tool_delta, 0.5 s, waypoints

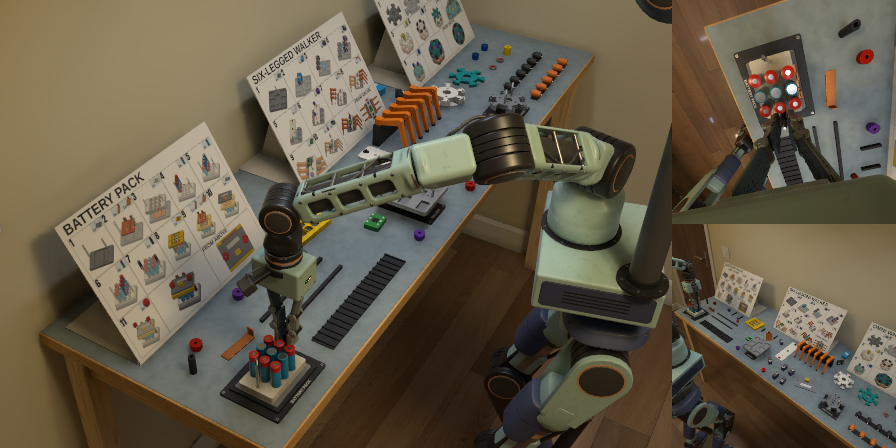R -83 1090 1083, -1 100 1, -86 -1 51, 12. Base. Camera 1173, 0 61 79, 100 -1 0

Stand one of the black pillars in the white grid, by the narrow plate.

R500500515500500500488 B500500500
